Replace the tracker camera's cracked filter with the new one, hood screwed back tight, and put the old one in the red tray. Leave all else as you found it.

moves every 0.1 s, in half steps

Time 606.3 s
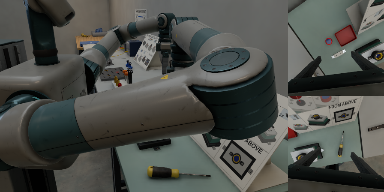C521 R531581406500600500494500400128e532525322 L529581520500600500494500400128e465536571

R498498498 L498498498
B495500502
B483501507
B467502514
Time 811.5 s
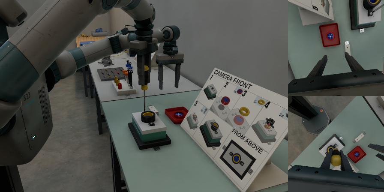C521 R503572469500600500548500588029e476488390 L534595519500600500404500470075e462544561

R496498496502350500500
R496498496500350500500
R496498496500348500500
R498498496500348500500e545552492
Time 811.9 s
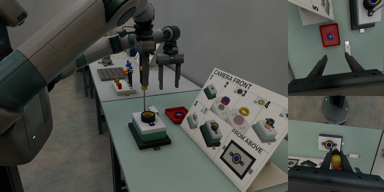C521 R503572469500600500464500593029e485495386 L535595519500600500404500470075e462544561

R498498496500348500500
R498498496500350500500
R498498496500350500500
R498498496500350500500
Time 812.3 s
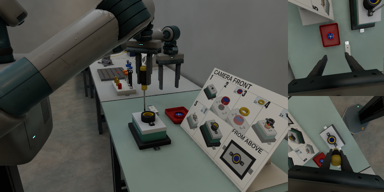C521 R503572469500600500405500533029e492503384 L535595519500600500404500470075e462544561

R500498496500348500500e528548501
R500498496500348500500
R500498498500348500500
R498498498500348500500
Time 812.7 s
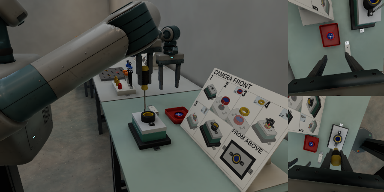C521 R504572468500600500414500448029e496511384 L535595519500600500404500470075e462544561

R500498498500348500500
R500498498500348500500
R500498500500350500500e513538513
R498498500500350500500
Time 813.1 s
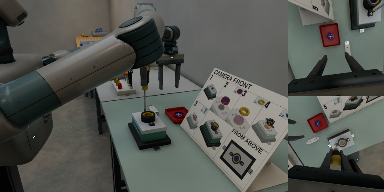C521 R504572469500600501484501401029e500518384 L535595519500600500404500470075e462544561

R498498500498348500500
R498498500500356498500
R498502500500396498500e503514508
R498506498
